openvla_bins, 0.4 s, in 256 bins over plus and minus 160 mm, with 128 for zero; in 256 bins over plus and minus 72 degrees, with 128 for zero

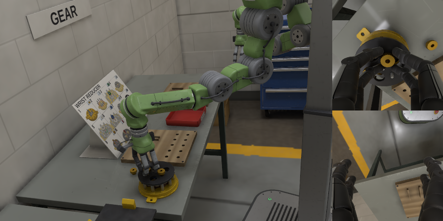R 441 -295 1860, 14 89 44, -54 44 -72, 126, tips 18 -74 147, 18 74 147, -18 74 147, -18 -74 147. L -69 211 1168, 13 89 44, -52 -32 80, 15, tips 18 15 147, 18 -15 147, -18 -15 147, -18 15 146. Base. Camera 761, -14 -89 -44

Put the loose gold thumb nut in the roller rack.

128 128 128 128 128 128 255 128 128 128 128 128 128 128 128 128 128 128 128 128 128 128 128 128 128 12 128 124 128 128 133 128 128 132 128 128 124 128 128 128 128
